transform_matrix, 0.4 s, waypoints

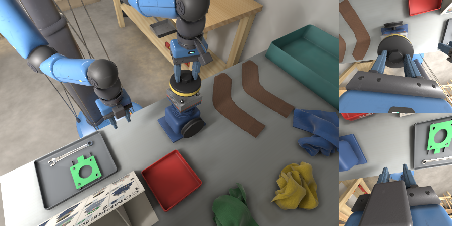R 491 -225 1011, 0 0 -100, -45 -89 0, 40. L 639 -37 1146, 0 0 -100, -72 -69 0, 48. Base. Camera 827 -452 1589, -29 49 -82, 86 51 0
right matrix: 0.894 -0.448 0.000 0.491 -0.448 -0.894 -0.002 -0.225 0.001 0.002 -1.000 1.011; gripper: 0.040
left matrix: 0.689 -0.725 0.003 0.639 -0.725 -0.689 -0.004 -0.037 0.005 0.001 -1.000 1.146; gripper: 0.048
base: 0.000 0.000 0.000

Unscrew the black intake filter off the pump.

left matrix: -0.170 -0.985 -0.002 0.638 -0.985 0.170 -0.004 -0.035 0.004 0.001 -1.000 1.146
